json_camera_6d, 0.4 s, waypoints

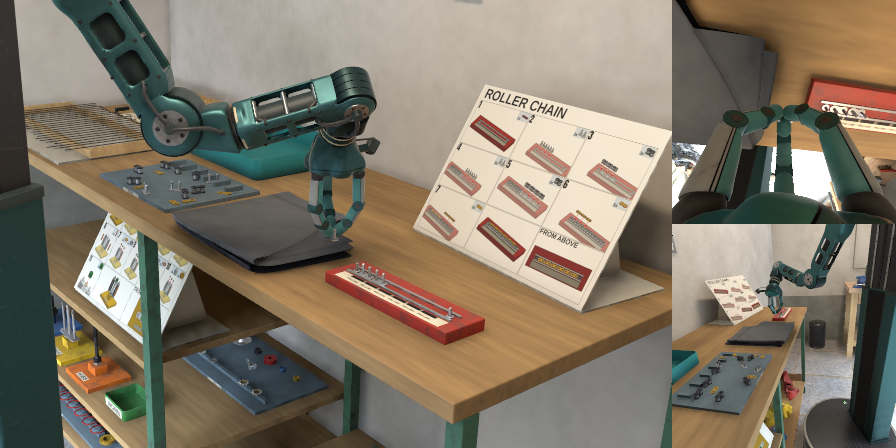R -5 3 1430, -3 94 33, 30 33 -90, 2, tips 0 -10 152, 7 4 152, -8 5 153. Base. Camera 551, 3 -94 -33
{"arm": {"position": [-0.005, 0.003, 1.430], "rotation": [0.954, -0.074, 0.290, 0.298, 0.328, -0.897], "gripper": 0.002, "thumb": [0.000, -0.010, 0.152], "index": [0.007, 0.004, 0.152], "middle": [-0.008, 0.005, 0.153]}, "base": [0.000, 0.000, 0.000]}

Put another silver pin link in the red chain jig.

{"arm": {"position": [0.058, 0.034, 1.355], "rotation": [0.965, -0.063, 0.256, 0.262, 0.329, -0.907], "gripper": 0.000, "thumb": [0.000, -0.007, 0.151], "index": [0.007, 0.003, 0.152], "middle": [-0.005, 0.001, 0.150]}, "base": [0.000, 0.000, 0.000]}
